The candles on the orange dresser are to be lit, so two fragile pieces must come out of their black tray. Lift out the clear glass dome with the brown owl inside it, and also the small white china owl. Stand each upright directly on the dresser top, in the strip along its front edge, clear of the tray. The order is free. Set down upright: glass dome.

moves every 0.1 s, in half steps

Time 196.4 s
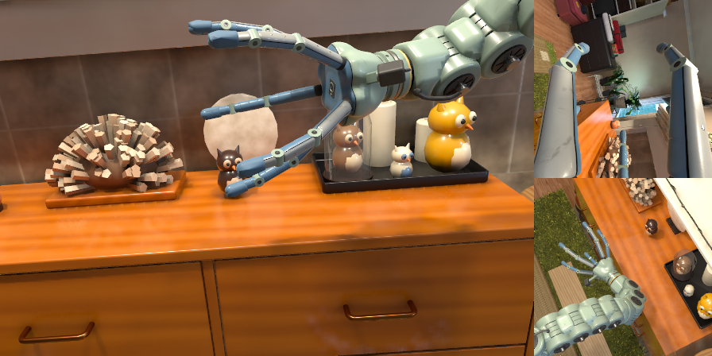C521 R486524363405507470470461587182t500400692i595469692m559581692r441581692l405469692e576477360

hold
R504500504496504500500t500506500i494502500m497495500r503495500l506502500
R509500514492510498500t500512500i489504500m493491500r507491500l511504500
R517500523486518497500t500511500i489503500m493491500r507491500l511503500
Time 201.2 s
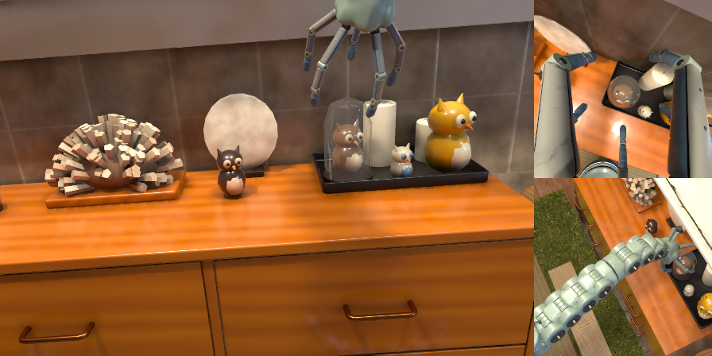C521 R536533452490584553584536459155t500416692i579474692m549568692r451568692l421474692e558454361

R507526518502500500500
R502510508
hold
hold
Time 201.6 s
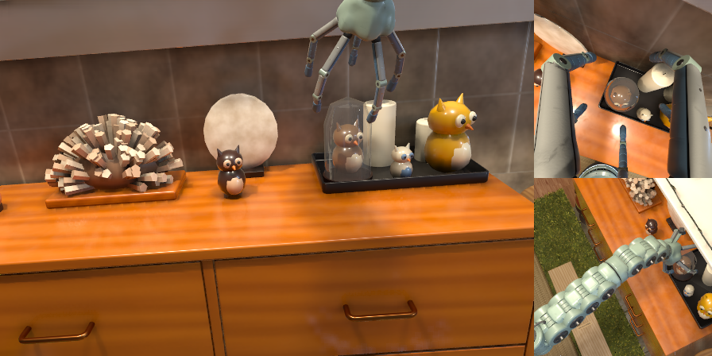C521 R537536454490584553584536459155t500416692i579474692m549568692r451568692l421474692e559459363

hold
R500522504
R502548508
R502568508
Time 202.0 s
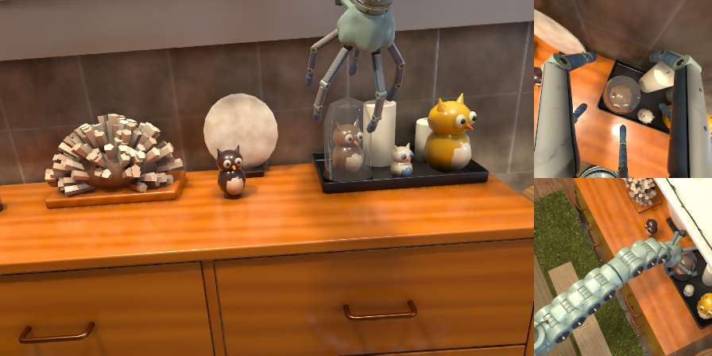C521 R537543455490584553584536459155t500416692i579474692m549568692r451568692l421474692e559463364

R504570506
R502564506
R500558506
R500544506
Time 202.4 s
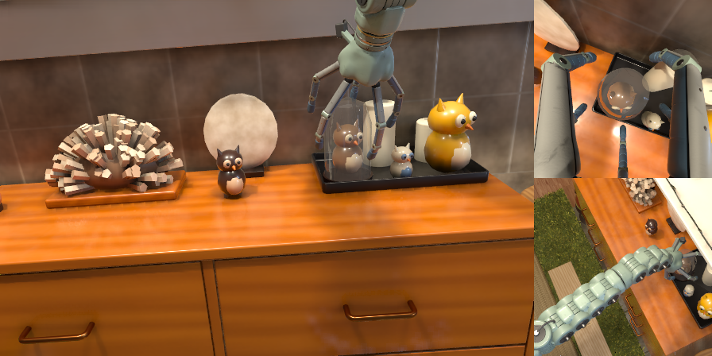C521 R538556456490584553584536459155t500416692i579474692m549568692r451568692l421474692e559475365

R500536502
R498522502e504522498
hold
hold
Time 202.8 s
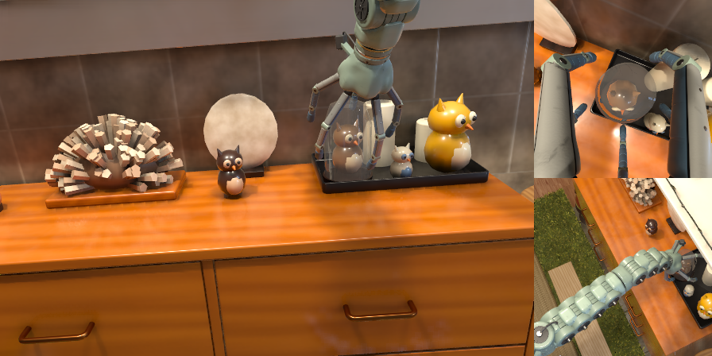C521 R537560456490584553584536459155t500416692i579474692m549568692r451568692l421474692e559481365

hold
hold
hold
R500500500t500508500i495502500m497496500r503496500l505502500
Rt500513500i490503500m494491500r506491500l510503500
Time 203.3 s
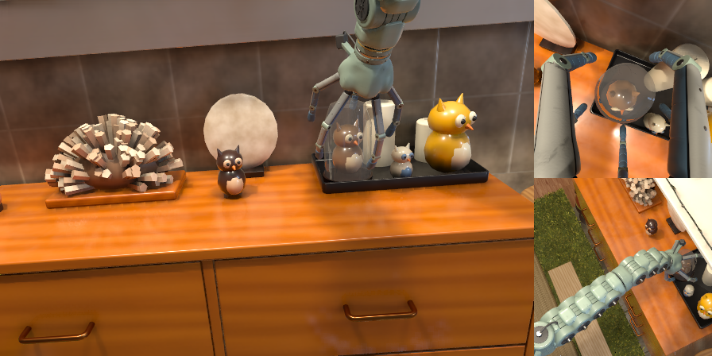C521 R538560457490584554584536459154t500417692i579474692m549568692r451568692l421474692e559481365

Rt500512500i489504500m493491500r507491500l511504500
Ri489504500m493491500r507491500l511504500
Ri489504500m493491500r507491500l511504500
Rt500503500i489504500m493491500r507490500l511504500
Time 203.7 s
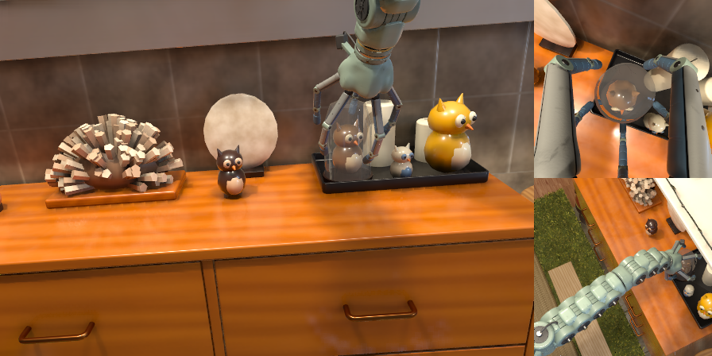C521 R538560456490584553584536459126t500430692i565479692m541556692r459556692l435479692e559481365

Rt500506500i489504500m493490500r507490500l511504500
Rt500508500i489504500m493490500r507490500l511504500
Rt500509500i501500500m493490500r500501500l511504500
Rt500509500i501500500m497496500l499500500
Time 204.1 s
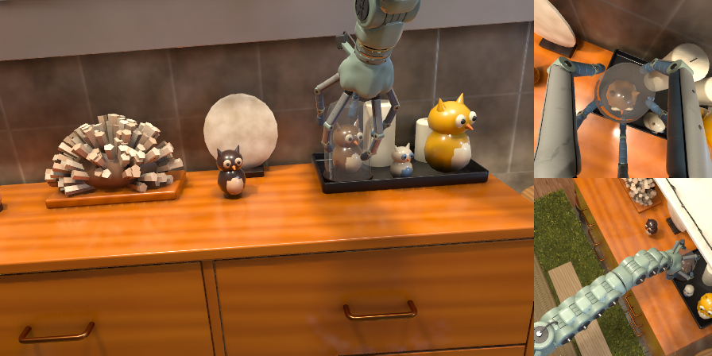C521 R538560456490584553584536459102t500440692i557482692m530542692r465548692l448483692e559481365

Rt500509500m500499500
Rt500501500i494502500m496495500r504495500l506502500
Rt500508499i483505499m489485497r511484499l518506498
Rt500517498i473509496m482475494r518475496l528509495
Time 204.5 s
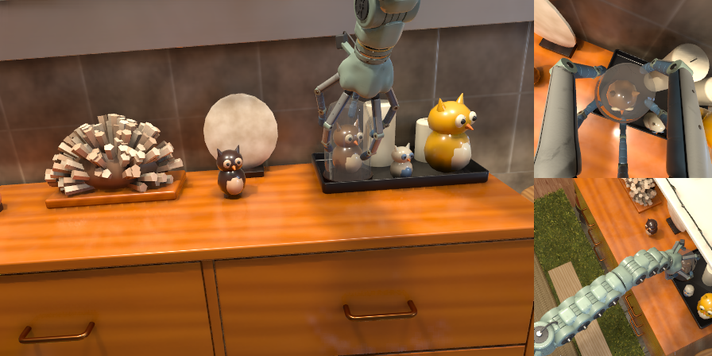C521 R538560456490584553584536459098t500442692i556482692m530541692r465548692l448483692e559481365

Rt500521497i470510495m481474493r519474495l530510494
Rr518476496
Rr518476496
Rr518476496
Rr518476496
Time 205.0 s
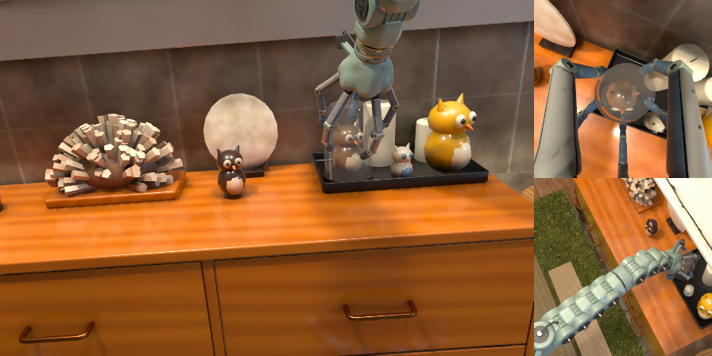C521 R538560456490584553584536459097t500443691i555482691m529540691r466547691l449483691e559481365

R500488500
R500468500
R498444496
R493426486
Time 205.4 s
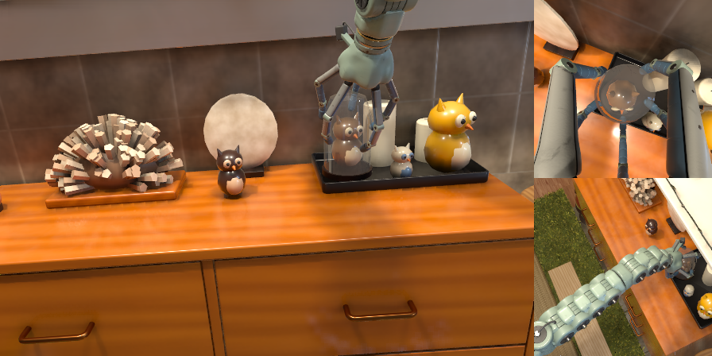C521 R538554456490584554584536459093t500445691i553483691m529540691r468544691l449483691e559474365

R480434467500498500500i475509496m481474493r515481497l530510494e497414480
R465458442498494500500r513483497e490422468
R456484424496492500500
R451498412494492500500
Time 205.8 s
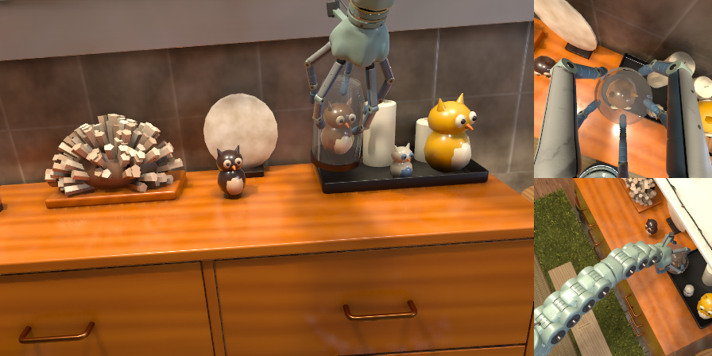C521 R531546445488584553585536462092t500445691i552483691m529539692r469543691l449484691e556457358

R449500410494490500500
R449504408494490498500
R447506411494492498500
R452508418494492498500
